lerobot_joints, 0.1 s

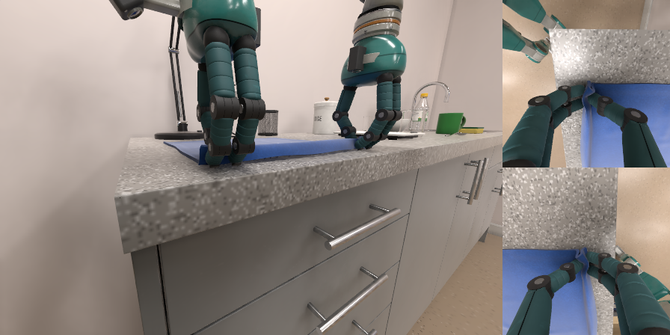R joints 115 50 -67 90 95 -98 -157, 542 -83 928, 1 1 -100, -73 -68 -1, 4, tips 0 -13 146, 12 7 147, -12 7 147. L joints 133 65 -85 130 -71 80 134, 363 96 925, 0 0 -100, 74 67 0, 3, tips 0 11 142, 12 -10 144, -12 -9 144. Torso joints 376. Camera 185 22 951, 95 23 -22, 24 -97 0
{"right_j1.pos": 115.4, "right_j2.pos": 50.2, "right_j3.pos": -67.1, "right_j4.pos": 89.6, "right_j5.pos": 95.5, "right_j6.pos": -97.9, "right_j7.pos": -157.0, "right_grip.pos": 3, "right_thumb_x.pos": 0.0, "right_thumb_y.pos": -13.4, "right_thumb_z.pos": 145.8, "right_index_x.pos": 11.5, "right_index_y.pos": 7.5, "right_index_z.pos": 147.1, "right_middle_x.pos": -11.5, "right_middle_y.pos": 7.3, "right_middle_z.pos": 147.3, "left_j1.pos": 132.9, "left_j2.pos": 64.6, "left_j3.pos": -85.3, "left_j4.pos": 130.2, "left_j5.pos": -71.0, "left_j6.pos": 80.1, "left_j7.pos": 134.4, "left_grip.pos": 3, "left_thumb_x.pos": 0.0, "left_thumb_y.pos": 10.8, "left_thumb_z.pos": 142.2, "left_index_x.pos": 11.5, "left_index_y.pos": -9.7, "left_index_z.pos": 144.1, "left_middle_x.pos": -11.5, "left_middle_y.pos": -9.5, "left_middle_z.pos": 144.4, "t1.pos": 375.9}

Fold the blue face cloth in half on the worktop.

{"right_j1.pos": 115.3, "right_j2.pos": 50.1, "right_j3.pos": -67.3, "right_j4.pos": 89.4, "right_j5.pos": 95.5, "right_j6.pos": -98.1, "right_j7.pos": -157.1, "right_grip.pos": 0, "right_thumb_x.pos": 0.0, "right_thumb_y.pos": -12.4, "right_thumb_z.pos": 145.0, "right_index_x.pos": 11.5, "right_index_y.pos": 2.2, "right_index_z.pos": 146.9, "right_middle_x.pos": -11.5, "right_middle_y.pos": 1.4, "right_middle_z.pos": 146.5, "left_j1.pos": 132.8, "left_j2.pos": 64.6, "left_j3.pos": -85.4, "left_j4.pos": 130.1, "left_j5.pos": -70.9, "left_j6.pos": 80.0, "left_j7.pos": 134.3, "left_grip.pos": 0, "left_thumb_x.pos": 0.0, "left_thumb_y.pos": 6.8, "left_thumb_z.pos": 141.2, "left_index_x.pos": 11.5, "left_index_y.pos": -6.5, "left_index_z.pos": 143.3, "left_middle_x.pos": -11.5, "left_middle_y.pos": -6.1, "left_middle_z.pos": 143.5, "t1.pos": 375.6}
